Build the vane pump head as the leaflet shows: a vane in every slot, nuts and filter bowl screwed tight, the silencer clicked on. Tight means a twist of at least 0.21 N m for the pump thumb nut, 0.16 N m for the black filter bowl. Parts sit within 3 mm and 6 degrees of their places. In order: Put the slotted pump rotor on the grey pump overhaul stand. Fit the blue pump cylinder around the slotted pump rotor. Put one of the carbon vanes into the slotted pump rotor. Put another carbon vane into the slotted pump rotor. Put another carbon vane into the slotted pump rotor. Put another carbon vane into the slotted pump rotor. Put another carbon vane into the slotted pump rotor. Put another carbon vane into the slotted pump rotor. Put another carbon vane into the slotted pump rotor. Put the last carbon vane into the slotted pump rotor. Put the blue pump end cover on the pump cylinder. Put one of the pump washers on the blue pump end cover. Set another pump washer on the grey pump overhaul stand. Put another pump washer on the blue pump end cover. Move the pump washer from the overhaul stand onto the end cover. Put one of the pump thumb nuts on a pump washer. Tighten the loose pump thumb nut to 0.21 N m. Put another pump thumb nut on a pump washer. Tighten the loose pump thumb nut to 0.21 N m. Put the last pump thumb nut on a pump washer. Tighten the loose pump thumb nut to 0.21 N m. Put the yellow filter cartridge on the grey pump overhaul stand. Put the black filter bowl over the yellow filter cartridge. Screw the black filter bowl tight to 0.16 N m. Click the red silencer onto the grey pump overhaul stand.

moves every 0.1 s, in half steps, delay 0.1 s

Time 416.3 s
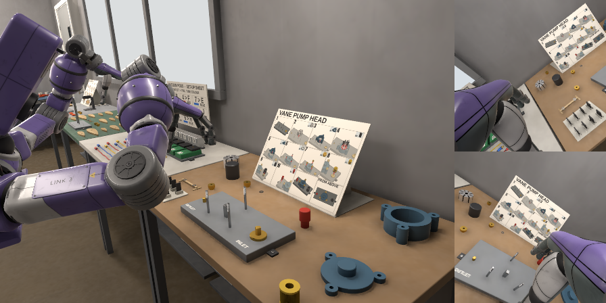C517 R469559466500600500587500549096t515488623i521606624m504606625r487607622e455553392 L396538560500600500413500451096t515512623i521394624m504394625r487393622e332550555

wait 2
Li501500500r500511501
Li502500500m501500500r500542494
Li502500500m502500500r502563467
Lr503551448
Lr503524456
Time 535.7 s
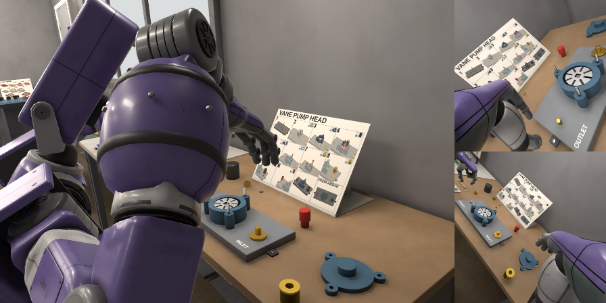C517 R498547368500600499559501581096t516468611i521625612m504625613r487626609e476552298 L458591518501600500401501483018t515476624i515430626m507456574r490460566e360556519

L441502592499480502500
L441500592499480502500
L439498590502478501500
L438500587502478501500
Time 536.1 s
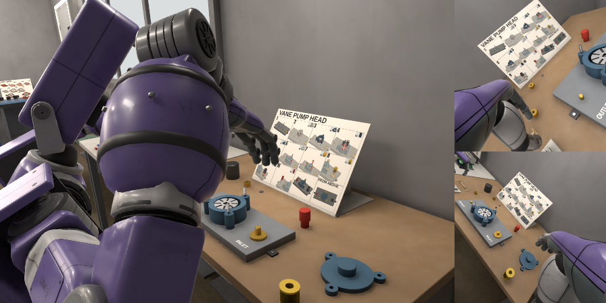C517 R498547368500600499559501581096t516468611i521625612m504625613r487626609e476552298 L445591538501600500405501468018t515476624i515430626m507456574r490460566e351559516

L442504584501480503500
L443512587499480502500
L446526584500478500500e485514489
Re498500499 L452546569502480501500e485516489
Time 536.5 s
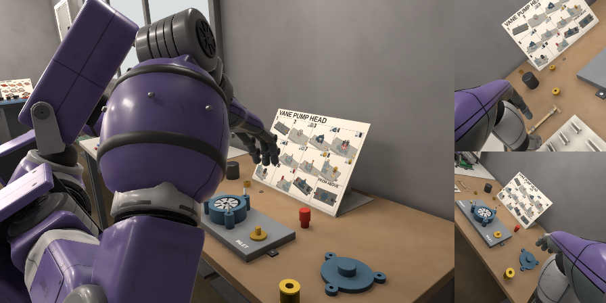C517 R499547368500600499559501581096t516468611i521625612m504625613r487626609e476552298 L433594555500600499411500455018t515476624i515430626m507456574r490460566e346561514

L461564553502480501500e485514489
L476568533502484501500e487510490
L486562514500490500500
L494540504500494500500
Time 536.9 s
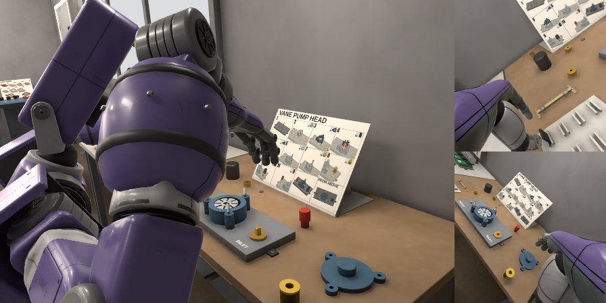C517 R498547368500600499559501581096t516468611i521625612m504625613r487626609e476552298 L427607563500600500417500445018t515476624i515430626m507456574r490460566e344564512

L500518500
hold
hold
hold
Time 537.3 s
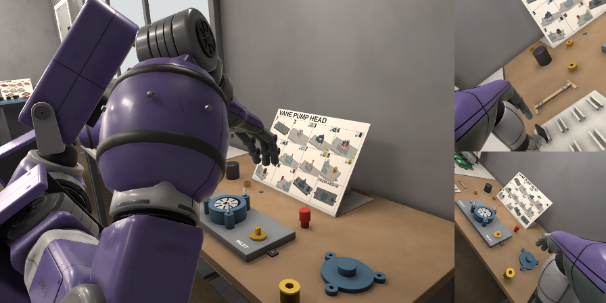C517 R499547368500600499559501581096t516468611i521625612m504625613r487626609e476552298 L427610563500600500417499444018t515476624i515430626m507456574r490460566e343564512

L501512503t500501500i501500500
L503526503501500498500
L503530503
L501522503
L500512500i499500500
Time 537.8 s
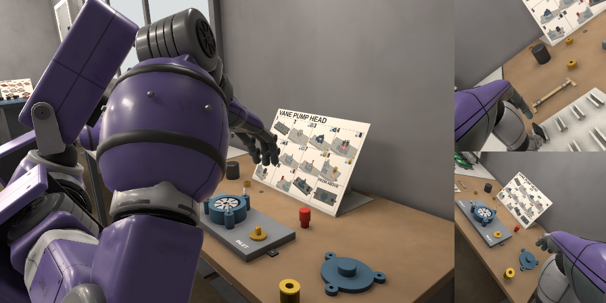C517 R498547368500600499559501581096t516468611i521625612m504625613r487626609e476552298 L428614564500600500417500444018t515477624i516430626m507456574r490460566e344564512

hold
hold
hold
Lt500495500i500507500
hold
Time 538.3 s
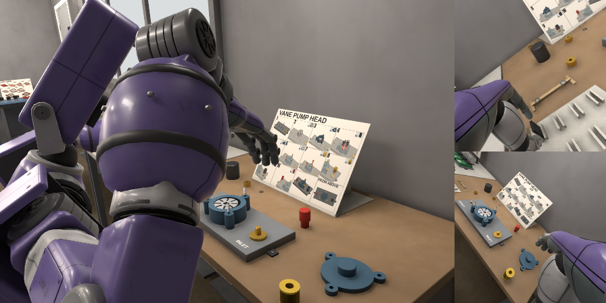C517 R498547368500600499559501581096t516468611i521625612m504625613r487626609e476552298 L428615564500600500417500444017t515476624i515431626m507456574r490460566e344564512

Lt500495500i500507499
Lt500496500i501507499
Lt500496500i501506500
Lt500496500
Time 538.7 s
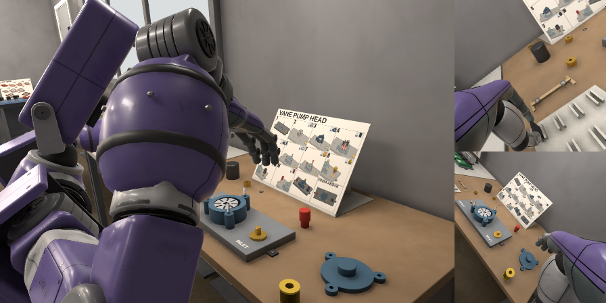C517 R498547368500600499559501581096t516468611i521625612m504625613r487626609e476552298 L428615564500600500417500444008t515471625i516439626m507456574r490460566e344564512

Lt500497499i500503499
Lt501492497i501508496m500500498r500500498
L500492500t501486496i502513495m500500497r500500497
L499476502m500500497
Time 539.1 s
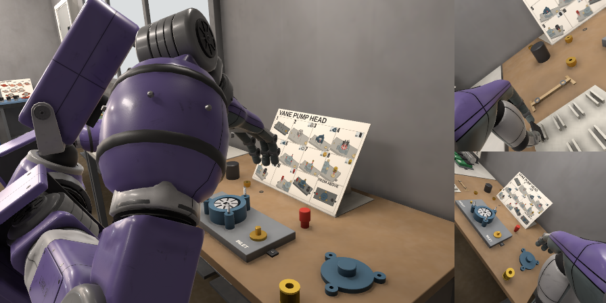C517 R498547368500600499559501581096t516468611i521625612m504625613r487626609e476552298 L428615564500600500417500444007t515470624i516441625m507456573r490460564e344564512

L500456500t501486496m500500497r500500497
L505440498m500500497r500500497
L512426487m500500497
L517414475t502487496i502513495m500500497r500500497
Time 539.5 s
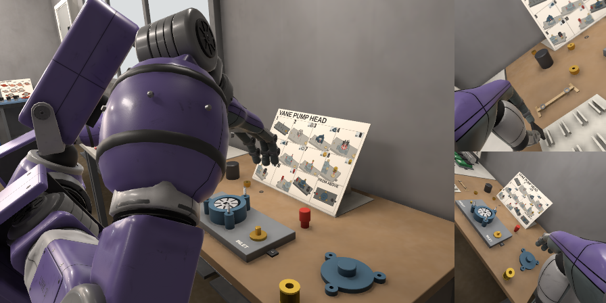C517 R498547368500600499559501581096t516468611i521625612m504625613r487626609e476552298 L429603563501600500417501444006t515469624i516440625m507456569r490460561e344563513

L526416457
L539430436m500500497r500499497
L550450421
L557468413i502512496m500500497r500499498
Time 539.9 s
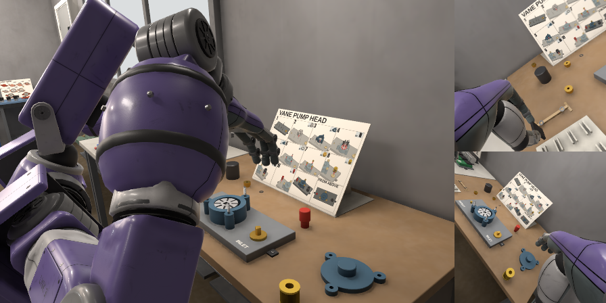C517 R498547368500600499559501581096t516468611i521625612m504625613r487626609e476552298 L436588551501600500417501444006t515469624i516441625m507456566r490459558e347561514

L559484410
L559496410
L559500408m500499498r500499499
Re499500502 L561498408e553472518
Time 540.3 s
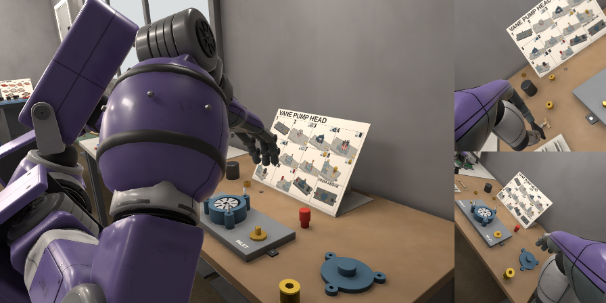C517 R498547368500600499559501581096t516468611i521625612m504625613r487626609e476552298 L449586531500600500417501444006t515469624i516440625m507455564r490458556e355557518

L561498410e560464516
L561498410500500500500
L559500408
L560500406
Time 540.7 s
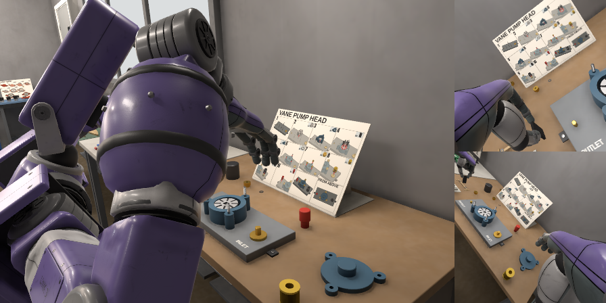C517 R498547368500600499559501581096t516468611i521625612m504625613r487626609e476552298 L461586512500600501417500444007t515469624i516440625m507455562r490457556e370550521

L561500410
L560500412e594464497
L558504411e597464490
L555508414e596468483
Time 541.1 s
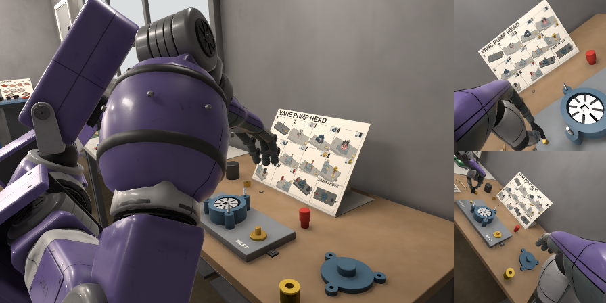C517 R498547368500600499559501581096t516468611i521625612m504625613r487626609e476552298 L474586493500600501417500444007t515469624i516440625m507455562r490457556e390542520

L550520421e593482480
L547536428e586494479
L537548446e568504482
L523554470
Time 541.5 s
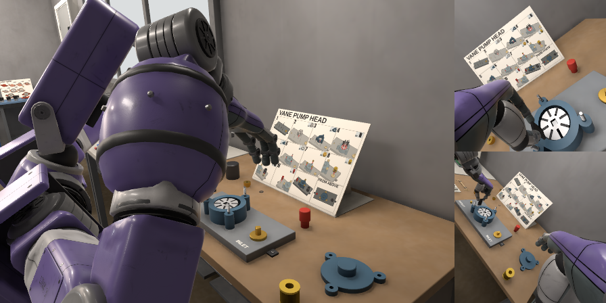C517 R499547368500600499559501581096t516468611i521625612m504625613r487626609e476552298 L484593478500600501417500444007t515469624i516440625m507455562r490457556e408540516

L510540491
L503520499
hold
hold
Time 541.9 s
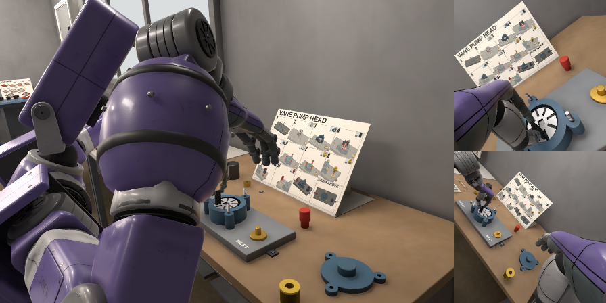C517 R498547368500600499559501581096t516468611i521625612m504625613r487626609e476552298 L485598477500600500417500444007t515469624i516440625m507455562r490457556e410542516

L500500500
L499500497501500498500
L497500492500498496500
L497502490500496496500
L500504494
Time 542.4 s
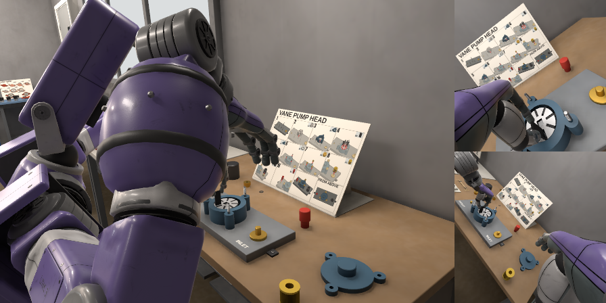C517 R498547368500600499559501581096t516468611i521625612m504625613r487626609e476552298 L485598476502600500418502442007t515469624i516440625m507455562r490457556e411543516

L501504498
L500504500
L498506499
L498506499
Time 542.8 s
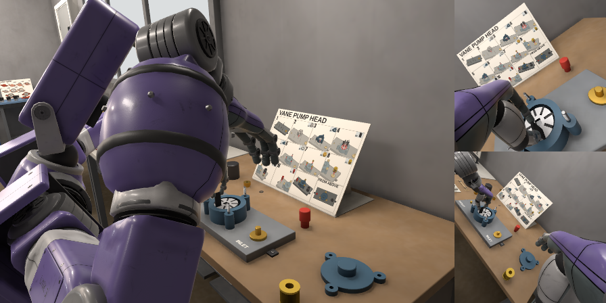C517 R498547368500600499559501581096t516468611i521625612m504625613r487626609e476552298 L485599475503600500418502442006t515469624i516440625m507455562r490457556e411543516

L501508498
L501512498
L500500500
hold
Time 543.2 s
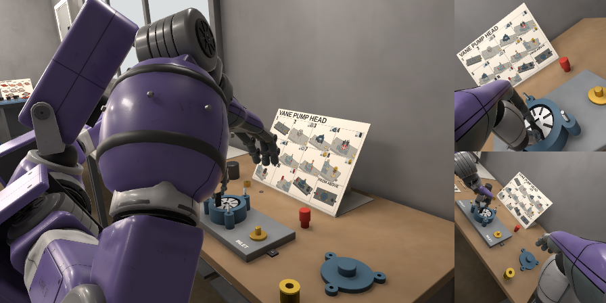C517 R498547368500600499559501581096t516468611i521625612m504625613r487626609e476552298 L485600475503600500418502442006t515468624i516440625m507455562r490457556e411543516

hold
hold
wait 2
L499494497
L499488497
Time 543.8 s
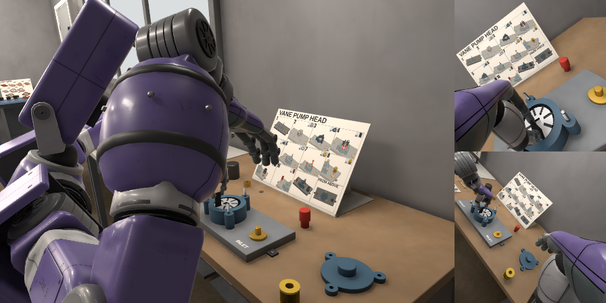C517 R499547368500600499559501581096t516468611i521625612m504625613r487626609e476552298 L485599475502600500418502442006t515469624i516440625m507455562r490457556e411543516

hold
hold
hold
L499500502501500498500
L500500506499502493500
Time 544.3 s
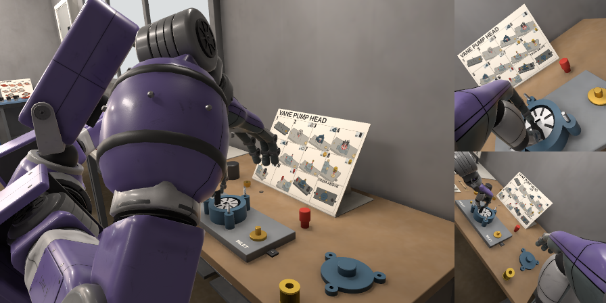C517 R499547368500600499559501581096t516468611i521625612m504625613r487626609e476552298 L485598475503600501418503442006t515469624i516440625m507455562r490457556e411543516

L499502508499502493500
L498506506
L499508502t501488497i502514495r500499500
L500508500
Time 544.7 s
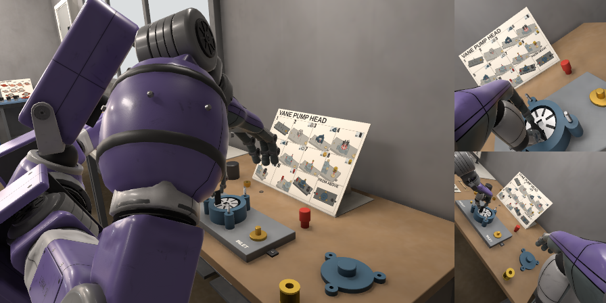C517 R498547368500600499559501581096t516468611i521625612m504625613r487626609e476552298 L485599476506600500418505443006t515469624i516440625m507455562r490457556e409544517

L500508500
L500510500
L500510500
L500510500
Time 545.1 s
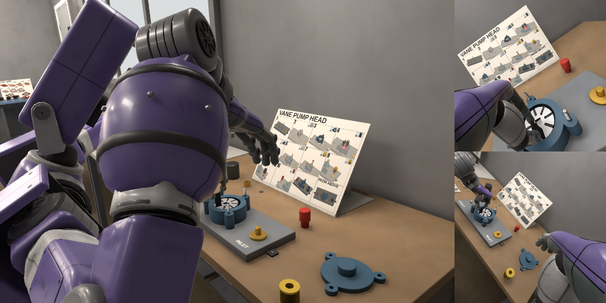C517 R498547368500600499559501581096t516468611i521625612m504625613r487626609e476552298 L485601476506600500418505443007t515469624i516440625m507455562r490457556e409545517

L500510500
L500512500
L498514499
L499514497
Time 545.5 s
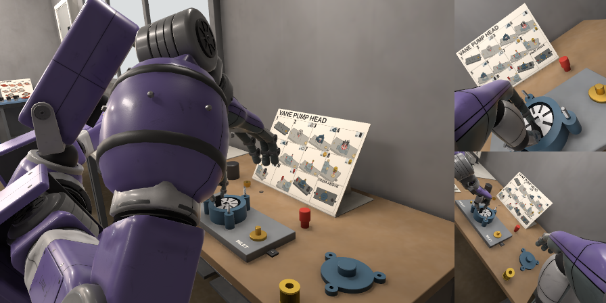C517 R498547368500600499559501581096t516468611i521625612m504625613r487626609e476552298 L484603476506600500418505443007t515469624i516440625m507455562r490457556e409547517

L499512497
L500510500
L499512502
L499512502
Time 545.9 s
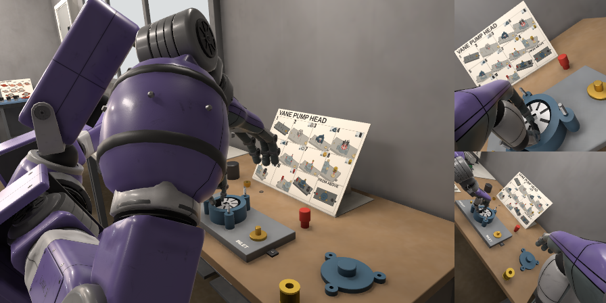C517 R499547368500600499559501581096t516468611i521625612m504625613r487626609e476552298 L484606476506600500418505443007t515469624i516440625m507455562r490457556e410548517

L500508500
hold
L500502500
hold
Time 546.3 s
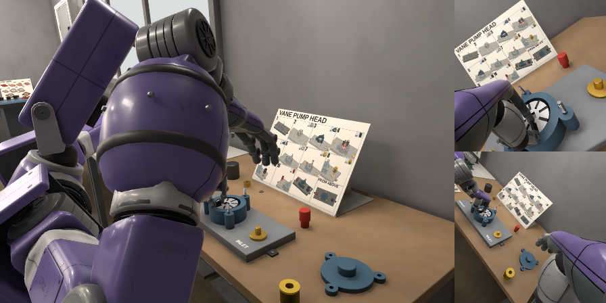C517 R498547368500600499559501581096t516468611i521625612m504625613r487626609e476552298 L484607476506600500418505443007t515469624i516440625m507455562r490457556e410549517

hold
Rt500501500i500499500
Rt500504503i501495504m501498502r500491504
Rt500510508i502490508m502492507r500455507
Rt499516510i502487509m502485510r501423484
Rt500515508i502486508m502484510r502429460
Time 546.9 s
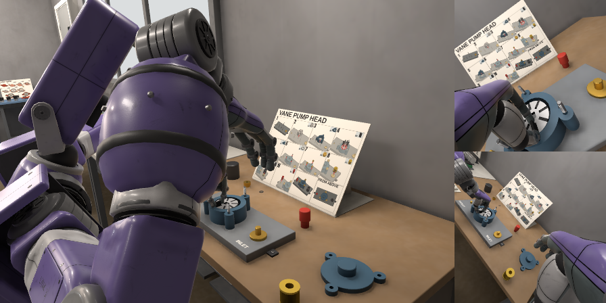C517 R498547368500600499559501581096t515477618i523616619m505618619r490579614e476552298 L484607476506600500418505443007t515469624i516440625m507455562r490457556e410549517

Ri501490505r500461453
Rt500505502r501489475
hold
Rr501500496
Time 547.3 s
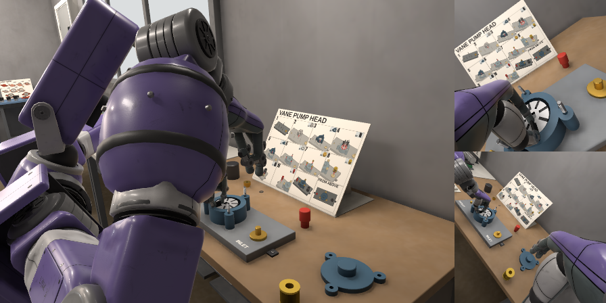C517 R498547368500600499559501581096t515488623i524606624m506607625r490540570e476552298 L484607476506600500418505443007t515469624i516440625m507455562r490457556e410549517

hold
hold
Rr500500499
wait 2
Rt500507501i500492501m500497500 Lt501490497i502510497
Rt500513501i500487501m500491500 Lt500497499i500503499
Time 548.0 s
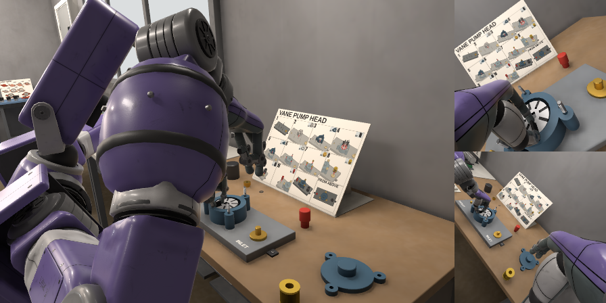C517 R498547368500600499559501581096t515488623i524606624m506607625r490540566e476552298 L484607476506600500418505443007t515469624i516440625m507455562r490457556e410549517

Rt500516501i500485501m500487500 Lt500501500i500499500
Rt500513500i500487500m500487500 Lt500502500i500499500
Rt500511500i500494500m500488500 Lt500503500i500499500
Ri500494500m500488500 Lt500503500i500499499
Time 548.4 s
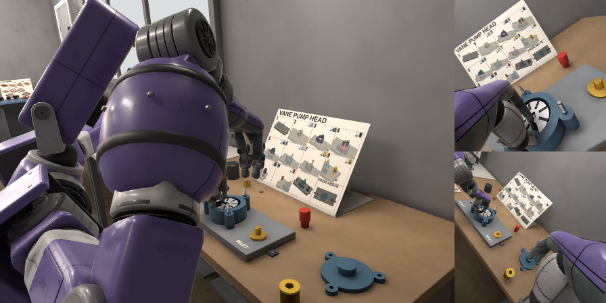C517 R498547368500600499559501581070t515505624i524588625m506592625r490540566e476552298 L484607476506600500418505443009t515470624i516438625m507455562r490457556e410549517

Rt500506500m500498500 Lt500507500i500494499m500500502r500501502
Rt501515499i499491500m500496500r500500498 Lt500508501i500493500r500502505
Rt500501500i500499500m500499500r499500500 Lt500508501m500501507r500501505
Rt500507500i500495500m500493500r500500499 Lt500506501r500501505
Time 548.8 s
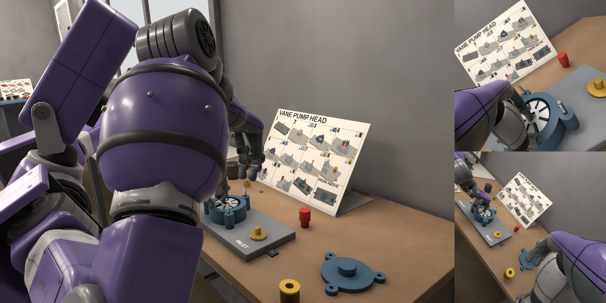C517 R498547368500600499559501581050t515518624i523581625m506585625r490540565e476552298 L484607476506600500418505443016t515475624i516432625m507455564r490458559e410549517

R504502502t500493500i500502500m500498500r500500501 L500498500t500505501m499500506r500501505
R514514512500504500500t500495500i500501500 L497482501m499501505e493488501
R530530523500506500500 L491462505t500499500m500500502r500501503e485476500
R546544534500508500500 L472448521500502500500t500497499m500500502e453472509
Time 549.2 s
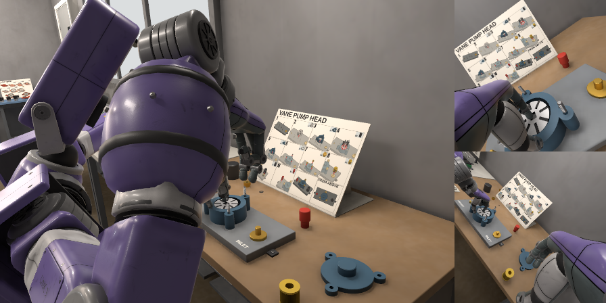C517 R500549370500600499560501580054t515513624i523582625m506582625r490540566e477552298 L484604476506600500418505443021t515480625i516430625m506456572r490459565e409546517

R562554543500512500500 L451440540499504502500m500500502
R567562547500514500500 L435440558499504502500t500498500
R570570550501514498500 L425442567501504503500
R571572549501514498500 L421450567500504504500
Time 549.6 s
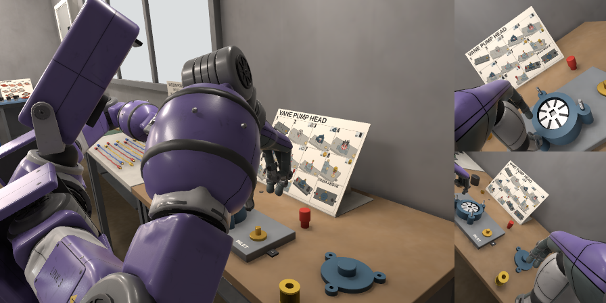C517 R513561379499600499567502575055t515512624i523582625m506582625r490540566e481553301 L473592485506600499417504445018t515477624i516430625m506457574r490460566e388544521

R574572552501514498500 L419456566500504504500
R573570554501514498500 L421464567500504504500
R572570556501514498500 L423466568500504504500
R570568555501514498500 L423464568500504504500
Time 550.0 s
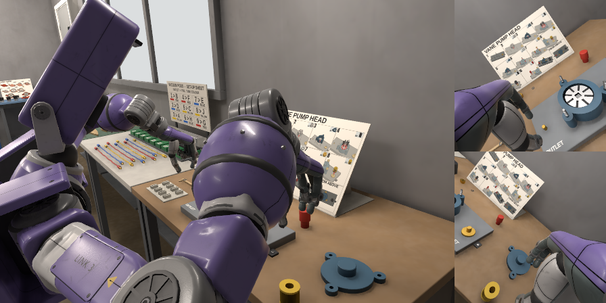C517 R529576389499600499574501568055t515512624i523582625m506582625r490540566e489555309 L456583499503600500415503447018t515476625i516430625m506457574r490460566e364551520

R572570556501514498500e539508546 L420460569500504504500
R571566553501514498500e538504550 L423462568500504504500
R570566550501514498500 L427462567501504503500
R568566545501514498500 L438468557501504503500
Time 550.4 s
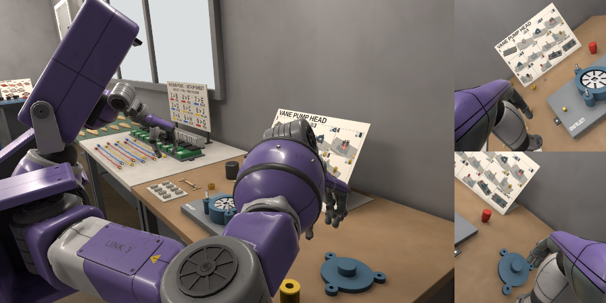C517 R543590401499600499580502560055t515512624i523582625m506582625r490540566e497557320 L439575514501600500413501450018t515476625i516430625m506457574r490460566e349558515

R566566540501514498500 L449472544
R557574536501514498500 L470484526
R544576531501512498500 L489494511499500502500
R528570522501510498500
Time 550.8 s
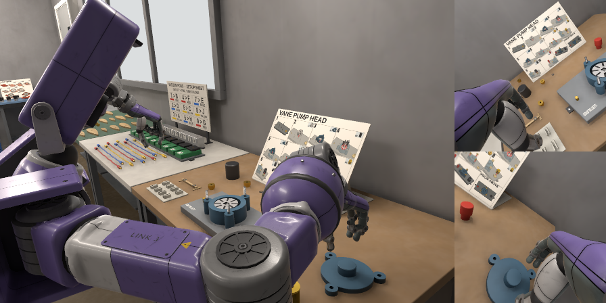C517 R556605409499600499585502552055t515512624i523582625m506582625r490540566e502562330 L431570522500600500413500451018t515476625i516430625m506457574r490460566e345561513

R513554512
R503530503
R500510500503502499500
hold
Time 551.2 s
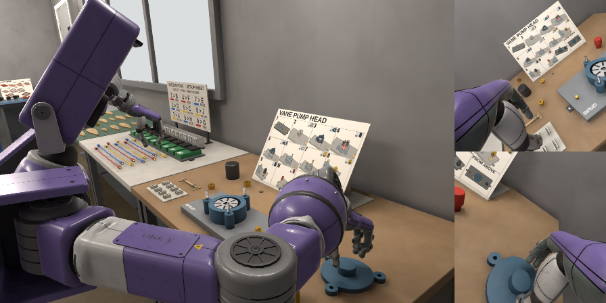C517 R558614411499600499587501549055t515512624i523582625m506582625r490540566e503565331 L431570522500600500413500452018t515476625i516430625m506457574r490460566e345560513

hold
R501516503
R500532504
R500536504
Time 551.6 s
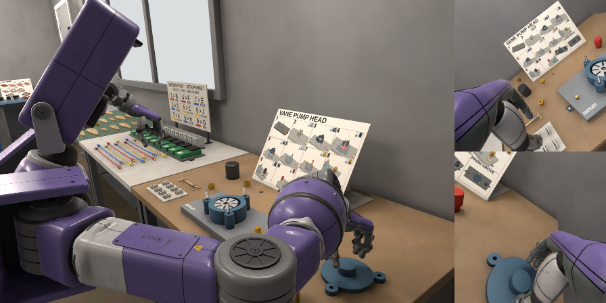C517 R558616411500600500587500549055t515512624i523582625m506582625r490540566e503567332 L431570522500600500413500451018t515476625i516430625m506457574r490460566e345560513

R500528504
R501516503
hold
hold
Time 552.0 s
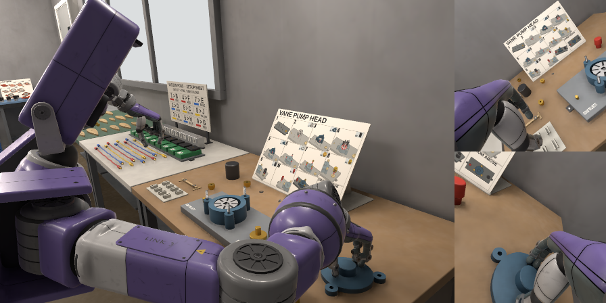C517 R559621412500600500587500549055t515512624i523582625m506582625r490540566e503568332 L431570522500600500413500451018t515476625i516430625m506457574r490460566e345560513

hold
Rt500506500i500495500m500495500
hold
Ri500495500m500495500
Rt500504500i500495500m500495500
Rt500503500i500495500m500495500
